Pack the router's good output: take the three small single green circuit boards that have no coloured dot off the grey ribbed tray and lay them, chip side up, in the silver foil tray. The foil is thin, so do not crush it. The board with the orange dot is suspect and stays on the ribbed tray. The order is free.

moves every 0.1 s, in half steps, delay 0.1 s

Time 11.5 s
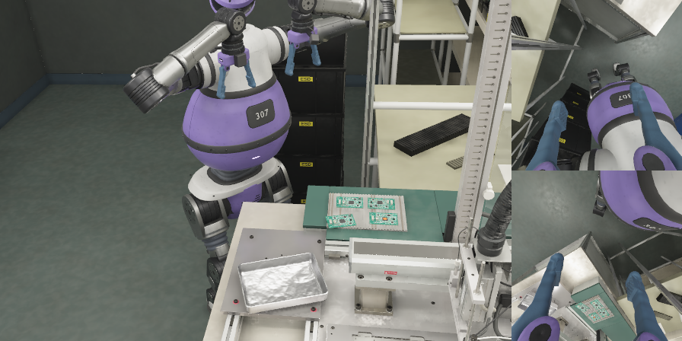C533 R473679638500600500581500559100e417651587 L525676666500600500419500441100e591645704

hold
R503500499
R513498499504506498500
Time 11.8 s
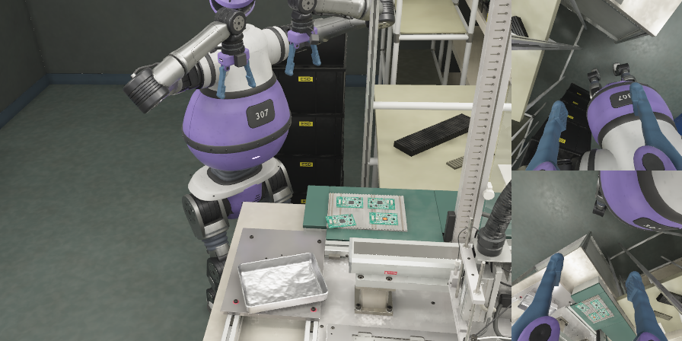C533 R473679638500600500581500559100e417651587 L525676666500600500419500441100e591645704

R531496497512516494500
R553496490518526491500
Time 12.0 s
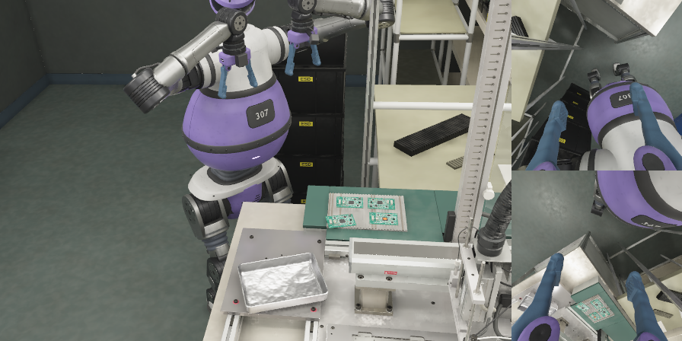C533 R475678637502600502583497556100e417651587 L525676666500600500419500441100e591645704

R571496481524536490500
R591496470530548489500
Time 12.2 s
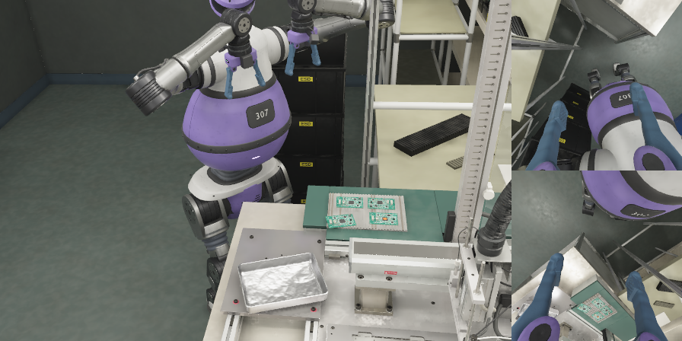C533 R482678636506599510588490546100e418652586 L525676666500600500419500441100e591645704

R606500456533558487500
R618508438536564486500
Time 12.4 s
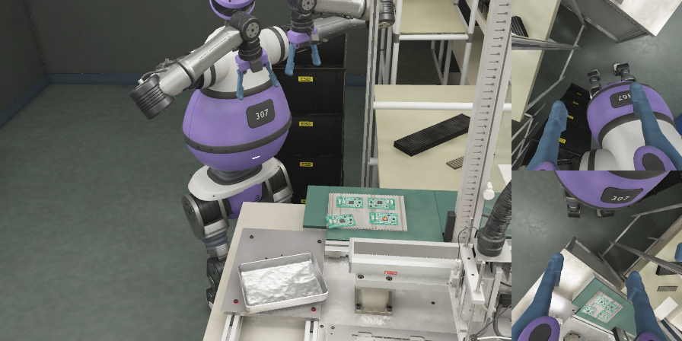C533 R492678632513597520595482526100e420655586 L525676666500600500419500441100e591645704

R624518418538572487500
R625532396538578490500
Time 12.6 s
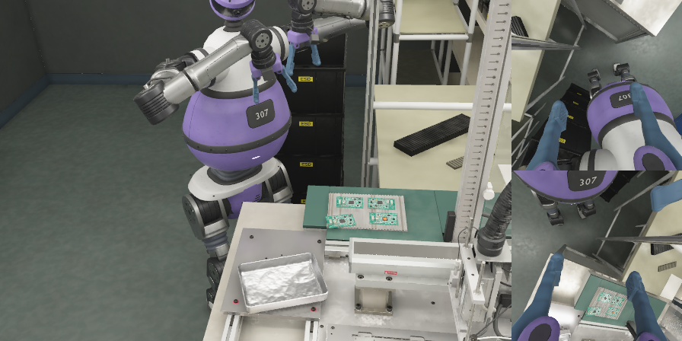C533 R505679625523593529597476499100e423659585 L525676666500600500419500441100e591645704

R618548378536582493500
R605566361532584495500
